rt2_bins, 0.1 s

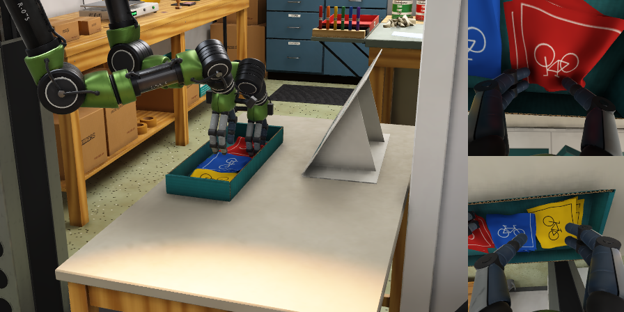R 461 92 103, 0 0 -100, 0 -100 0, 60, tips 0 -39 145, 12 38 146, -12 38 146. L 481 309 21, 0 2 -100, 0 100 2, 51, tips 0 34 145, 12 -33 146, -12 -35 146. Base. Camera 1005 -1366 621, -32 89 -34, 94 33 -1

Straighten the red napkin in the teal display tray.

0 128 128 128 128 128 128 133 128 128 128 128 128 128 128 128 128 128 128 134 127 128 128 155 128 128 128 128 128 128 128 128 128 128 128 128
